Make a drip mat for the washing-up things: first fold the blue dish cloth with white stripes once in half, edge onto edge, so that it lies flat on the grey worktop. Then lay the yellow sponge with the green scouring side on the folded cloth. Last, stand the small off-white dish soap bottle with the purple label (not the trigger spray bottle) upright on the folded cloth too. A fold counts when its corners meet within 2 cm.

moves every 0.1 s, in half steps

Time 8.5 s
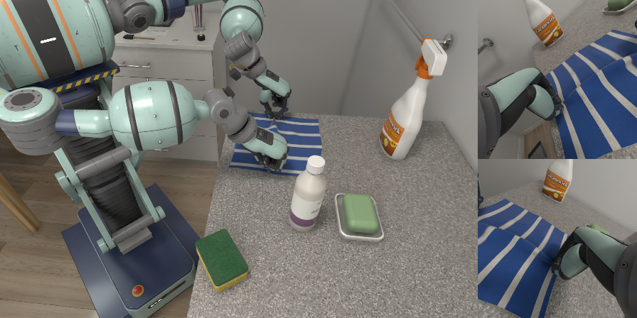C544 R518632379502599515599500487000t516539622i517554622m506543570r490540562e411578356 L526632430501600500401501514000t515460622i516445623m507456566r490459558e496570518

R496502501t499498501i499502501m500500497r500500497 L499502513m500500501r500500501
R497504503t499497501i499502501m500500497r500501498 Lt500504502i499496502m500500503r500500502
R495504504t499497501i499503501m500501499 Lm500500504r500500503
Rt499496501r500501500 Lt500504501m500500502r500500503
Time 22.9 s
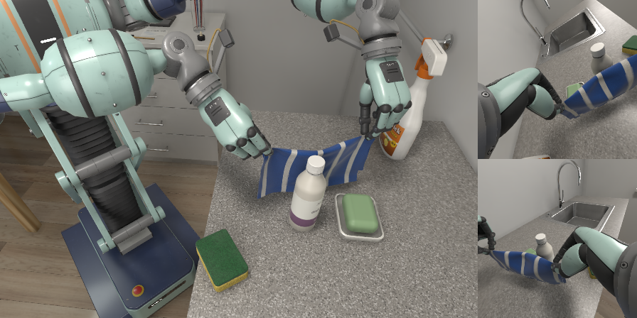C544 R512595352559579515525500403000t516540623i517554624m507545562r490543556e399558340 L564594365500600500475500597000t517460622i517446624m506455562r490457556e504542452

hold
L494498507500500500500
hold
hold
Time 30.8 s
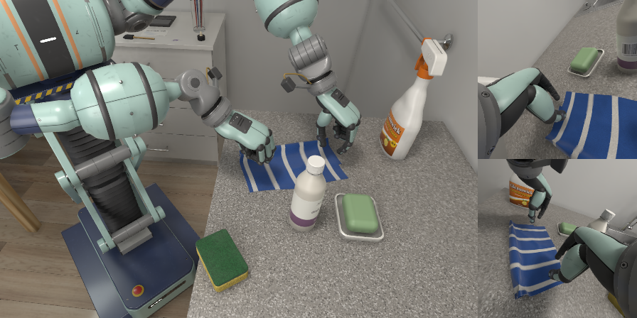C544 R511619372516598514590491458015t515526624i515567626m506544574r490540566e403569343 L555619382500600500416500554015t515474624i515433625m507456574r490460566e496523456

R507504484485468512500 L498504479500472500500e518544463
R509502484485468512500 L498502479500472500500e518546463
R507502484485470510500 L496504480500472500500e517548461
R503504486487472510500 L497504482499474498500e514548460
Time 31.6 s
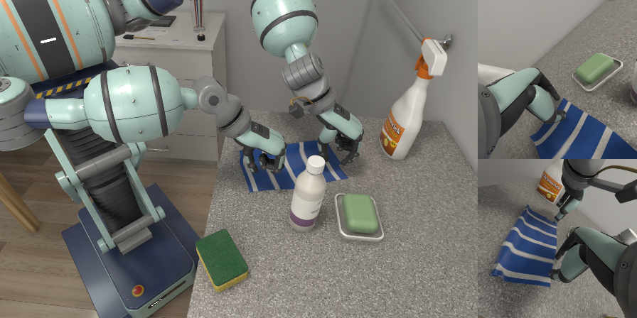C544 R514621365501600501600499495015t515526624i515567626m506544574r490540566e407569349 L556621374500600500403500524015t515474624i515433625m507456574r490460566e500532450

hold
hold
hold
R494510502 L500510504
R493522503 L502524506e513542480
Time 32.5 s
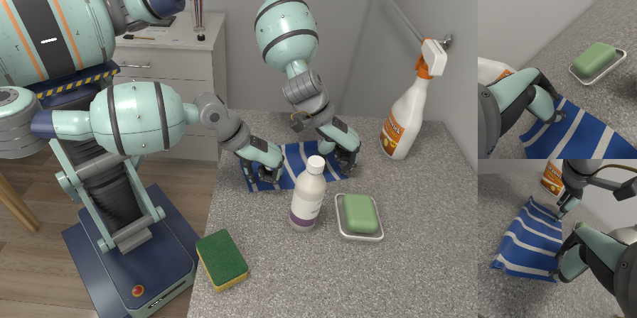C544 R513630365499600501600501495015t515526624i515567626m506544574r490540566e407573349 L557630374500600500403500523015t515474624i515433625m507456574r490460566e503541451

R493504503
L495500504
hold
Li499499500
hold
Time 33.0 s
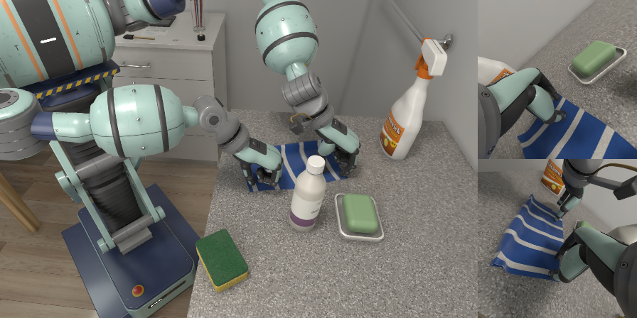C544 R513631365500600500600500495015t515526624i515567626m506544574r490540566e407574349 L557631374500600500403500523015t515474624i515433625m507456574r490460566e504542451

R497500503 L497502503
R495502504
R495502504
R496502501 Li500498500
R496504501 L498504505
hold
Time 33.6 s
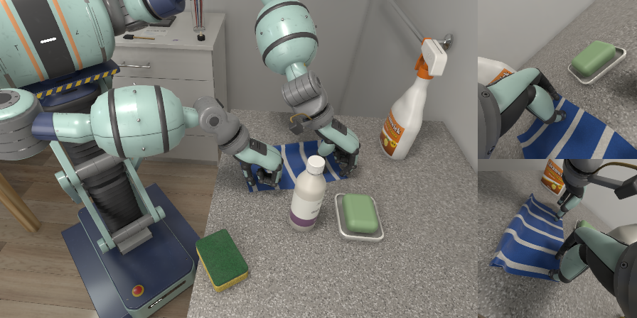C544 R513631365500600500600500495015t515526624i515567626m506544574r490540566e407574349 L557631374500600500403500523015t515474624i515432625m507456574r490460566e504542451

Ri500501500
Rt500502500i500499500 Lt500499500
R497504503t500504499i500495499 L497504503t500498500i500501500
Rt501509498i501490498m500500498r500501498 L495504504t501492498i501507498m500500498r500500498
R499502503t501514497i502486496m500500497r500500497 L493504505t501486496i502514496m500500497r500500497
R499502503t501515496i502486495m500500497r500500497 Lt501485495i502514496m500500497r500500497
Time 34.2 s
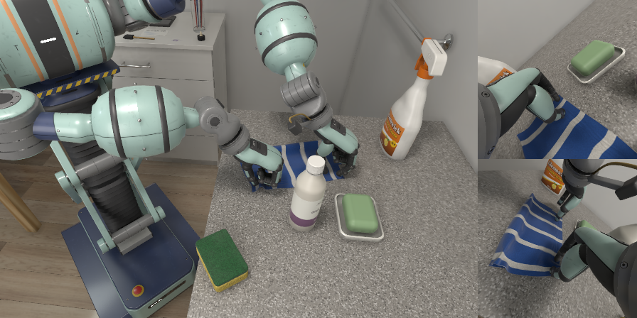C544 R513632365500600500600500495005t516532623i516561624m506544573r490541565e407574349 L556631374500600500403500524008t516470623i516437624m507456573r490460565e504542451

R499502503t501511497i502489496m500500497r500500497 L496502506t501488497m500500497r500500497
R499500503m500500497r500500497 L493500505i501504499m500500497r500500497
R497502503t501506498m500500497r500500497 Lt500494499i500505499m500500497r500500497
R500502504t501507498i501494498m500500497r500500497 L493502505m500500497r500500497
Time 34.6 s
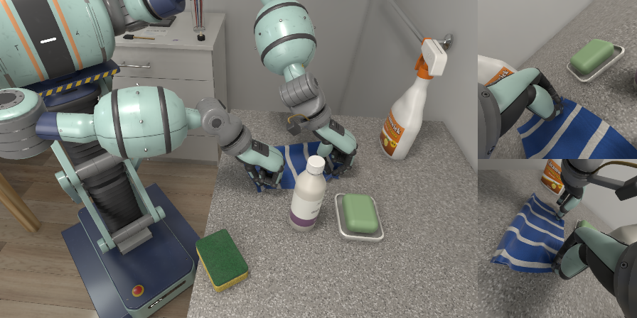C544 R514632365500600500600500495000t516540621i517552622m507544568r490540560e408575350 L556632375500600500403500523000t516460621i517445622m507456568r490460561e504542451

Ri501493498m500500497r500501497 L493502505t501493498i501507498m500500497r500499497
R499502503t501508498m500500497 L493504505t501492498i501508498m500500497r500499497
R499502503i501492498m500500497r500501498 Lm500500497
R499504503t501508498 L496504506t501491497i502509497r500499498
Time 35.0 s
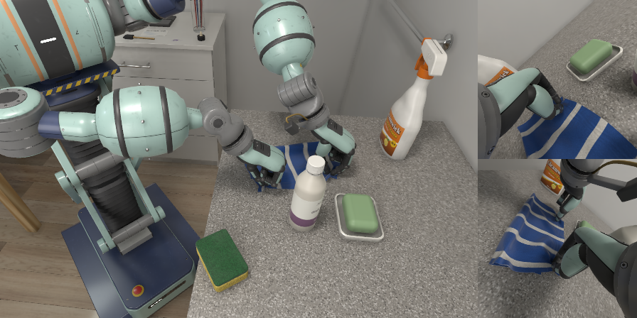C544 R515632365500600500600500495000t516542622i518551622m507544565r490541557e409575351 L555631375500600499403500523000t516460622i517445623m507456564r490459557e504541452

Ri501492497m500501498r500501499 L496506506t501490497i502510497m500499498
R496504501t501510497i501491497r500501499 L496506506r500498499
Ri501491496
R496504501t501511496i501490496 L497506503t500489496i501511496
Ri502490496
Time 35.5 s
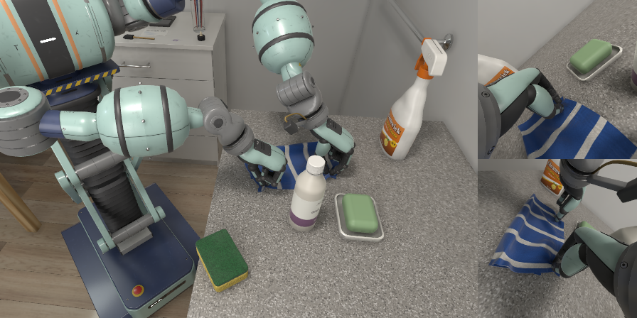C544 R515632365500600500600500496000t515541622i517551623m507545563r490543556e409575352 L554631375500600499403501523000t516460623i516445624m507455563r490457556e504541452

Lt501488496
R496504501
hold
L498506505i502512495
R494498502 L498500505
R495490504 L498492507
R495472509t502511496 L498476512
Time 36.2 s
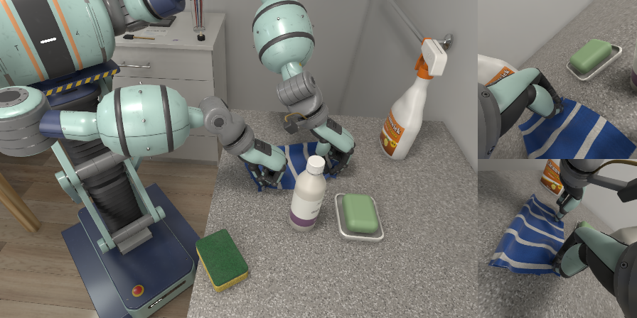C544 R515632365499600500600501495000t515541622i518551623m507545563r490543556e409574352 L554631375500600500403500523000t516459623i516445624m507455562r490457556e504541452

R490454517 L496458517
R486442529497502499500i501489495r500501500 L492446529502500499500
R485442538t500496502i498505502m500499512r500498510 L490444540
R489462528t500499502i499502502 L494464528
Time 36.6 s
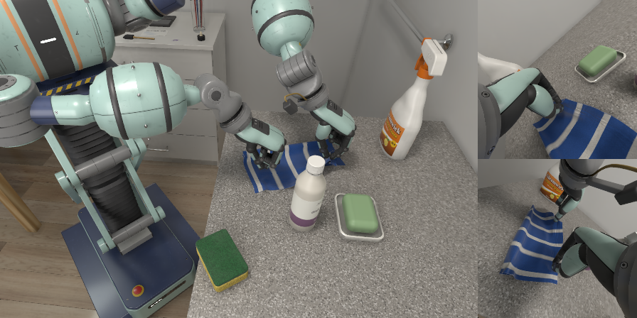C544 R514621370500600500600500494000t514540623i517552624m507544566r490542558e408568351 L553621380500600500403500524000t516459623i516445624m507455562r490457556e503535460

Rt501501502i500500502r500498508 L498490512
R498500501t501504500i501497500
Rt501505498i501494498
Rt501512496i502487496m500500497r500500498
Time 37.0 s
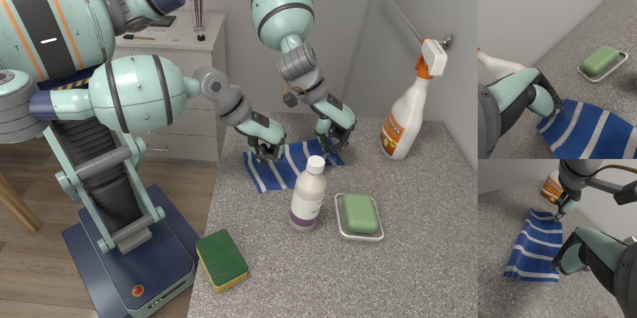C544 R514619370500600500600500494000t515541624i517553626m507544574r490540566e408567351 L553620381500600501403500523000t516459623i516445624m507455562r490457556e503535461

Rt501509497i501491497r500500497
Rt501505499i501495499
R496500501t501497500i500503500m500499500r500500499
R497502499t500487500i498516501m500500502r500500502 L496500501
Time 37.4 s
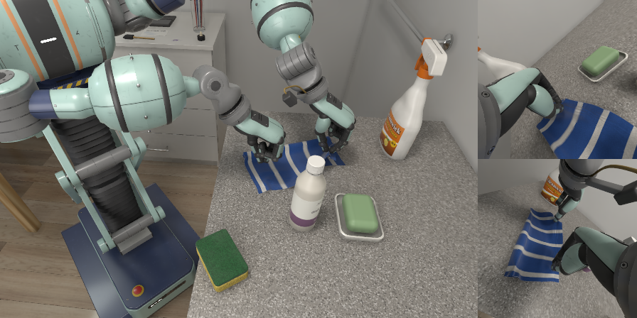C544 R514619371500600499600500494000t515540624i517553626m507544572r490540563e408567351 L553620381500600501403500523000t516459623i516445624m507455562r490457556e503535461

R499506496t500482500i498521501m500500503r500500503
R500508496501500502500t500485500i499515500
R501508497
R502508495i500501499
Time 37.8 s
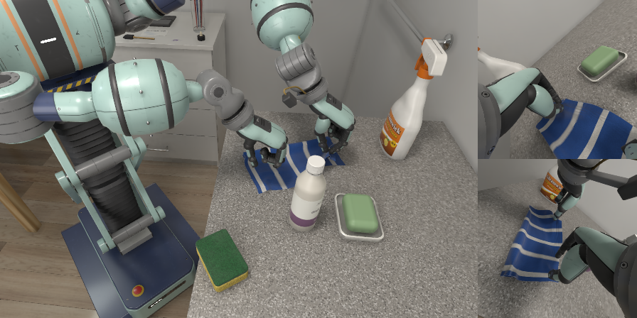C544 R515621369499600500600501494019t515523624i515571626m507544575r490540566e409568352 L553620381500600501403500523000t516459623i516445624m507455562r490457556e503535461

R502510495499498503500
R502510495 L499498503
R500510496
R500510494
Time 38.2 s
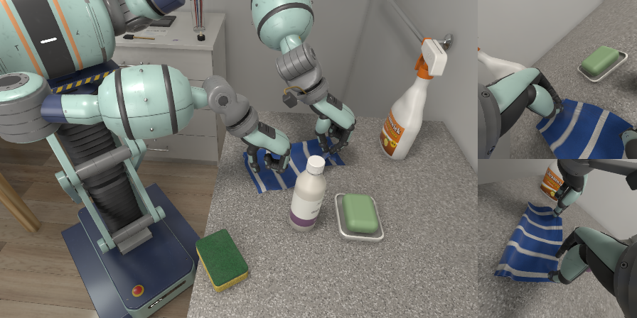C544 R516624367497600500600503495020t515522624i515571626m507544575r490540566e411570354 L553620381500600501403500523000t516459623i516445624m507455562r490457556e503535461

R500512496501500502500
R499516496
R497520499
R496520500
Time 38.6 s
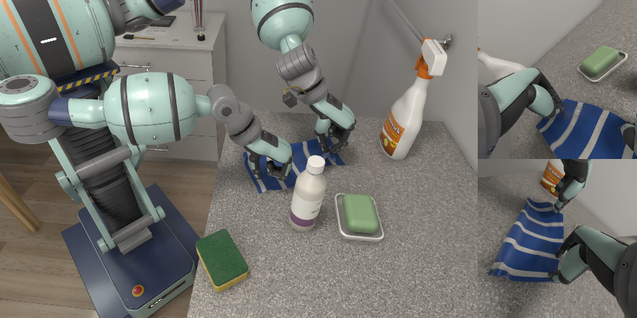C544 R517628366496600500600504495020t515522624i515571626m507544575r490540566e412572357 L553620381500600501403500523000t516459623i516445624m507455562r490457556e503535461

R494516502
R493508503
hold
hold
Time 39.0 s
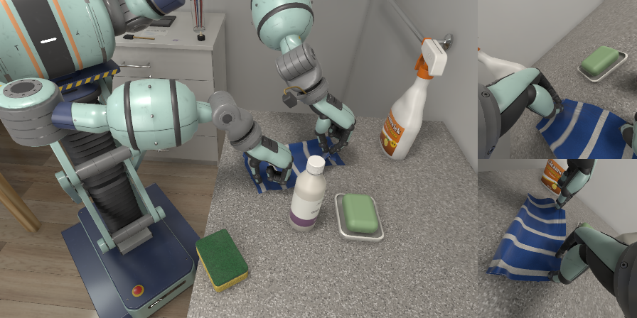C544 R517631366496600500600504495020t515522624i515571626m507544575r490540566e412574357 L553620381500600501403500523000t516459623i516445624m507455562r490457556e503535461

hold
R493500503
R493502503
R493504503
R493504505
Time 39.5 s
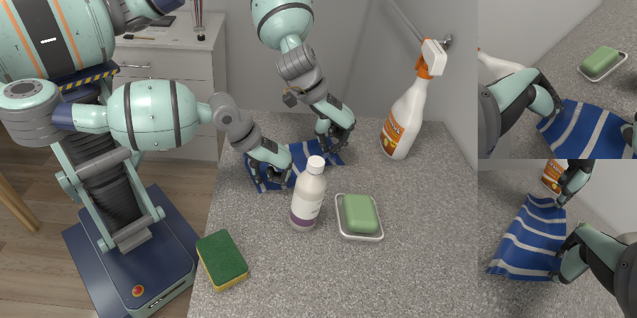C544 R518631366497600500600503495020t515522624i515571625m507544575r490540566e412574357 L553620381500600501403500523000t516459623i516445624m507455562r490457556e503535461

hold
R491504504
hold
hold
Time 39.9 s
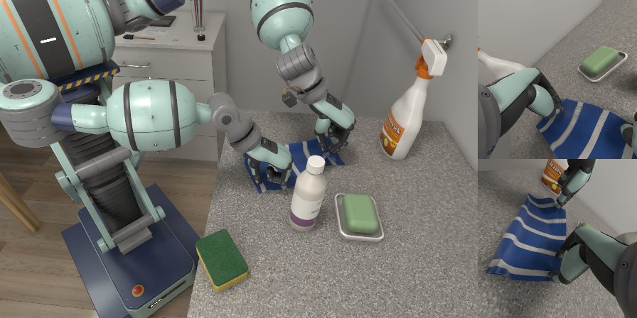C544 R518631366497600500600503495020t515522624i515571625m507544575r490540566e412574357 L553620381500600501403500523000t516459623i516445624m507455562r490457556e503535461

hold
R493504503499500498500i499500500
R491504504500500494500
hold
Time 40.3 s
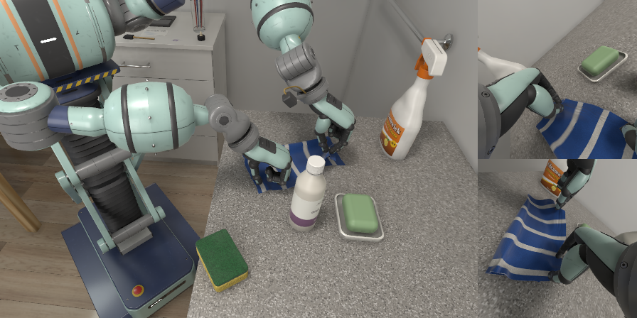C544 R517631366500600500600500496019t515523624i515571625m507544575r490540566e411575355 L553620381500600501403500523000t516459623i516445624m507455562r490457556e503535461

hold
hold
Rt500502500i501498500
Rt500504499i501494499m500500499
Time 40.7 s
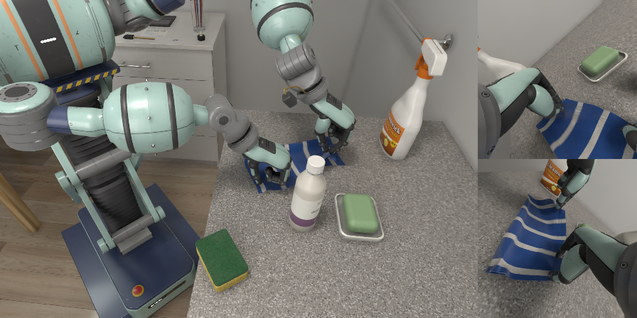C544 R517632366500600500600500496019t515523624i515570625m507544575r490540566e411575355 L553620381500600501403500523000t516459623i516445624m507455562r490457556e503535461

Rt501511498i502488498m500500497r500500497
R495502504t501516496i502485496
Rt501514497i502487496m500500497r500500497
R493500505i501493498m500500497r500500497
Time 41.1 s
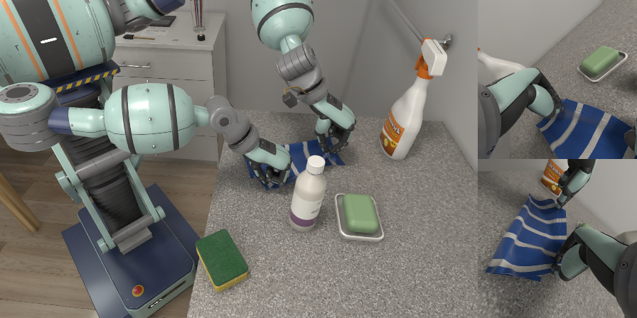C544 R518632366500600500600500496000t516538621i517555622m507544571r490540563e411575355 L553620381500600501403500523000t516459623i516445624m507455562r490457556e503535461

R493500503t500501501i500500501m500500497r500500497
Rt500497502i499502502m500500497r500500497
Rt500496502i499503502m500500497r500501497
R493502503t499496502m500500497
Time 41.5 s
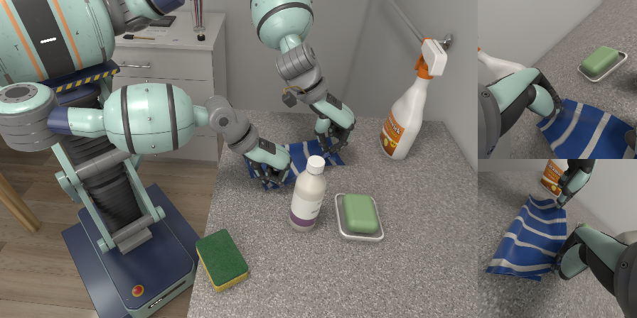C544 R517632366500600500600500496000t516538622i517556624m507544567r490541559e411575355 L553620381500600501403500523000t516459623i516445624m507455562r490457556e503535461

hold
Rt499495501i499504501m500500502r500500502
Rt499492502i499507502m499501504r500499506
Rt499491502i498508502m499500504r500499506
Rt500492502i499508501r500500505
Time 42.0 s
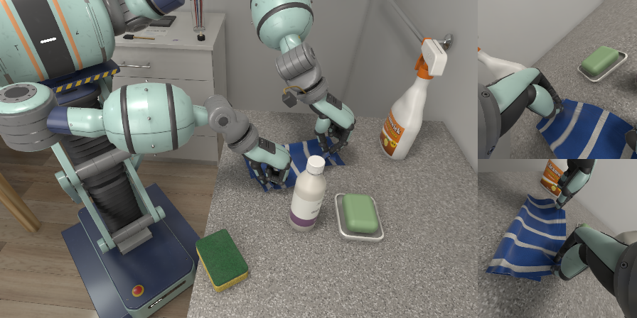C544 R517632366500600500600500496003t515534623i516560625m506544569r490540563e411575355 L553620381500600501403500523000t516459623i516445624m507455562r490457556e503535461

R494504502t500492502i499507501m500500502
Ri499506501m500500502
R493502503t499493501m500500502
Rt500498501i500499500m500500503
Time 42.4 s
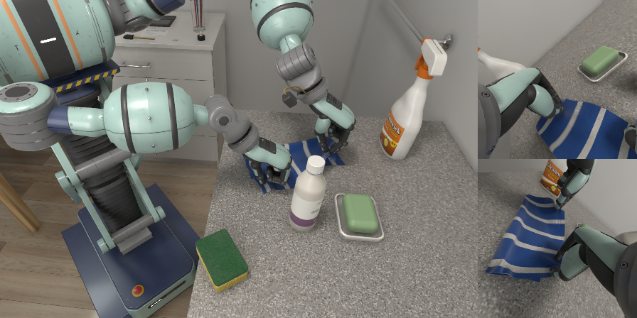C544 R518631366500600500600500496010t515530624i515566626m506544572r490541566e411575355 L553620381500600501403500523000t516459623i516445624m507455562r490457556e503535461

Rt500504499i500496499
Rt501510498i502490498m500500499r500500498
Rt501515496i502486496m500500497r500500497
Rt501514496i502487496m500500497r500500497
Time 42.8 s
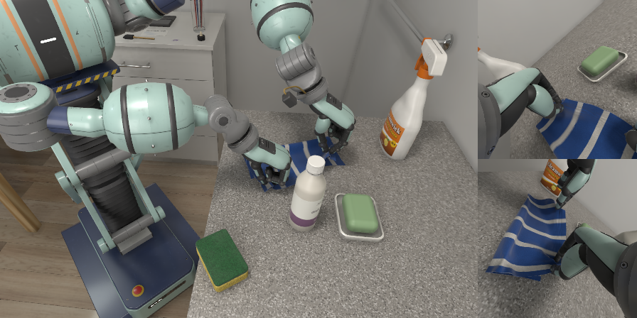C544 R517632366500600500600500496000t516539622i517556624m506544572r490541564e411575355 L553620381500600501403500523000t516459623i516445624m507455562r490457556e503535461

R495500504t501511497i501491497m500500497r500500497
Rt501509497m500500497r500500497
Rt501508498i501493498m500500497r500500497
R493502503t501505498i501495498m500500497r500500497
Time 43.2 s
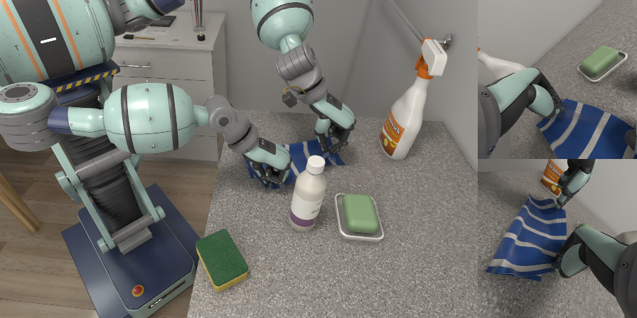C544 R517632366500600500600500496000t515541622i516556624m506544568r490541560e411575355 L553620381500600501403500523000t516459623i516445624m507455562r490457556e503535461

Rt500502499i500497499m500500497r500501497
Rt500500501i500499500m500500497
Rt500499501i500501501r500501499
Rt500501500i500498500m500500501r500500501
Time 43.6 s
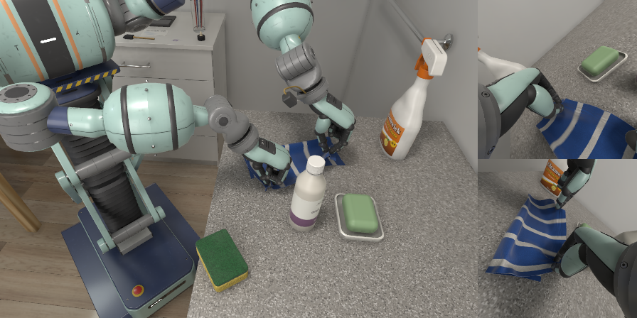C544 R517632366500600500600500496000t515541623i516556624m506544565r490542557e411575355 L553620381500600501403500523000t516459623i516445624m507455562r490457556e503535461

Rt501506498i501493498m500500501r500500501
Rt501510496i502490496m500500499r500501500
Rt501512495i502488495m500501498r500501499
Rm500501498r500501498
Ri502488495
Rm500500499
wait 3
R493496505
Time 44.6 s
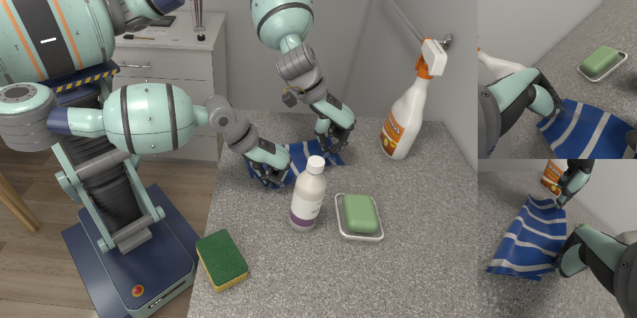C544 R517632366500600500600500495000t515541623i516556624m507545563r490543556e411575355 L553620381500600501403500523000t516459623i516445624m507455562r490457556e503535461

R493488505
R493472509 L500496504
R490456517 L498490507
R486444529499500498500 L497482514
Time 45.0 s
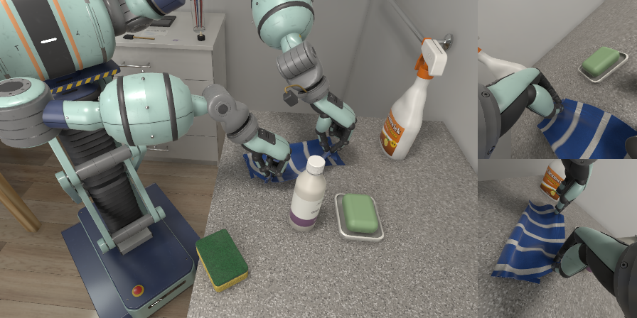C544 R517625368500600500600500495000t515541623i516556624m507545563r490543556e410572354 L553619382500600501403500523000t516459623i516445624m507455562r490457556e503534462

R483442539 L494478522
R480444549 L492474533498500501500
R479452556 L491470542
R479460562 L490470556
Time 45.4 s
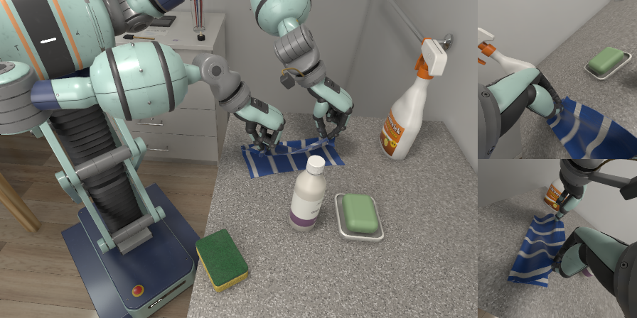C544 R513614378501600500600499495000t515541623i516556624m507545563r490543556e409564353 L552613389500600500403500524000t516459623i516445624m507455562r490457556e502532470

R480468568 L486472563
R479476573 L485478570
R479484573 L484486573502500499500
R480490568 L484492569
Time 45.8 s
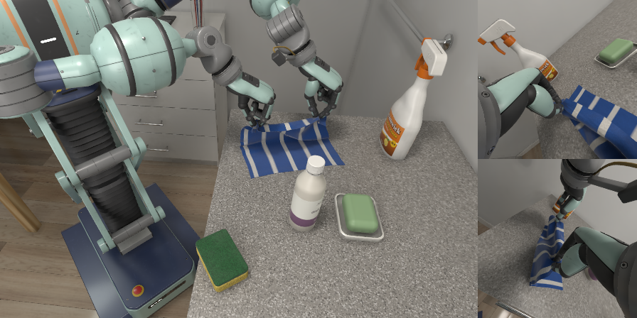C544 R509610394501600500600499495000t515541623i516556624m507545563r490543556e410559355 L548609403500600500403500524000t516459623i516445624m507455562r490457556e500533486

R481494561 L487494561
R485494545 L491494547
R491496527 L493496531
R494498513 L496498517
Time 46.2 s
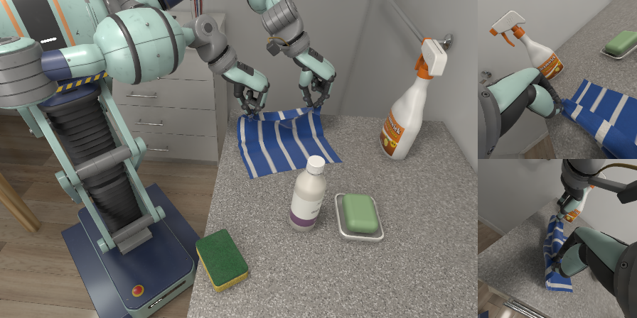C544 R507609402501600500600499495000t515541623i516556624m507545563r490543556e412557359 L547609411500600500403500524000t516459623i516445624m507455562r490457556e499536497

hold
hold
hold
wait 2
L498498505
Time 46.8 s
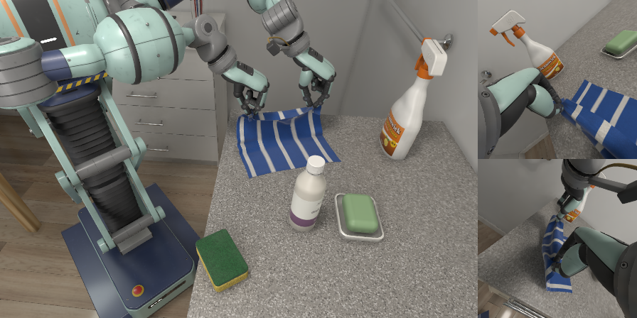C544 R507609402501600500600499495000t515541623i516556624m507545563r490543556e412557359 L547609411500600500403500524000t516459623i516445624m507455562r490457556e499536497

hold
hold
R498500494 L499500498
R500502485 L503502490
R505506470 L508506476
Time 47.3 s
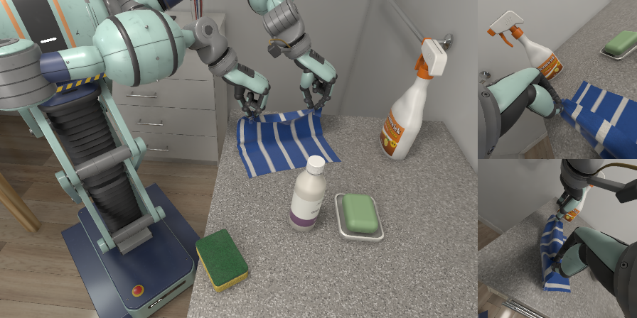C544 R508609399501600500600499495000t515541623i516556624m507545563r490543556e412557358 L547609409500600500403500524000t516459623i516445624m507455562r490457556e499536496

R507512457 L512510461
R508518450 L514518454499500498500
R509524447 L513524452
R509532451 L513530456
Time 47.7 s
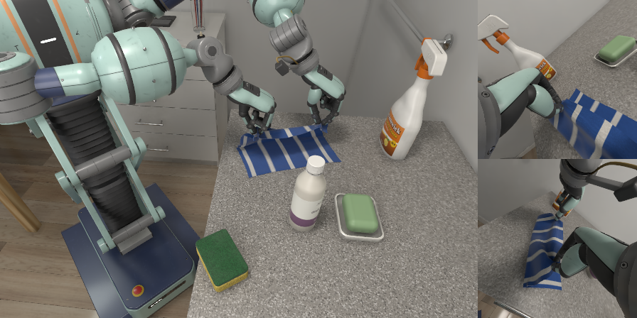C544 R510615388500600500600500495000t515541623i516556624m507545563r490543556e410561354 L551614398500600500403500524000t516459623i516445624m507455562r490457556e501533483

R507536457 L513536463
R505538464 L509538468
R503538469 L507536474
R501536476 L506534478
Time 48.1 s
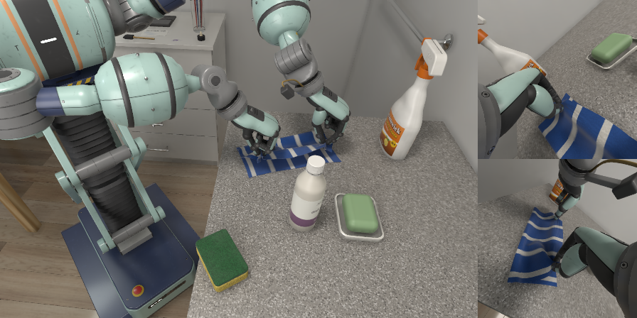C544 R512623379500600500600500495000t515541623i516556624m507545563r490543556e409566352 L554623391500600500403500524000t516459623i516445624m507455562r490457556e504536471

R500532483 L505530485
R498528490 L502526493498500501500
R499520496 L499520498
R496512501 L499512503
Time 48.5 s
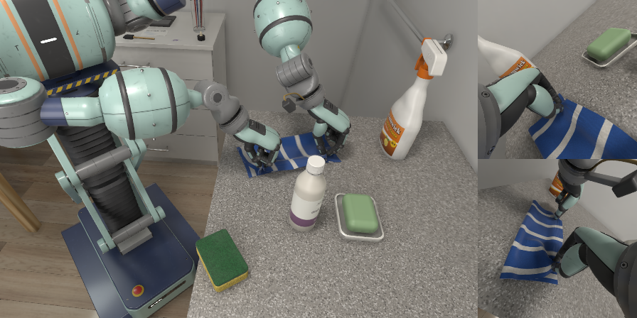C544 R513629377501600500600499495000t515541623i516556624m507545563r490543556e409570352 L555628388500600500403500524000t516459623i516445624m507455562r490457556e505538466

R494506502 L499506503
hold
hold
hold
R497500503 L498500505
